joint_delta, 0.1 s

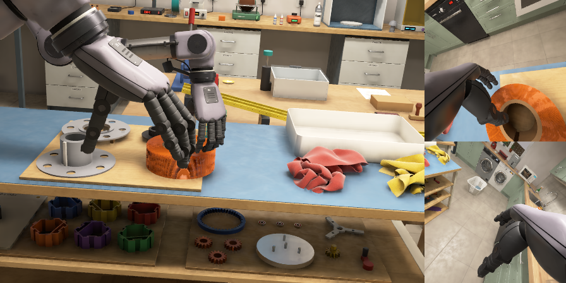R joints -44 117 120 18 -27 101, 487 -386 321, 0 0 -100, 100 0 0, 96, tips 15 -12 123, 26 105 124, 5 106 125, -16 106 122, -40 102 103. L joints 26 -2 73 11 -91 -58, 530 243 113, -19 33 -93, -46 80 38, 67, tips 15 -6 125, 24 -88 126, 5 -88 125, -15 -89 122, -37 -89 109. Torso joints 801. Base. Camera 583 -985 557, -1 94 -35, 100 3 6

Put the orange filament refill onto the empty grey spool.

R500499500500500500500 L498499497498506500501t500501500i500499500m500500500r500500500l500500500
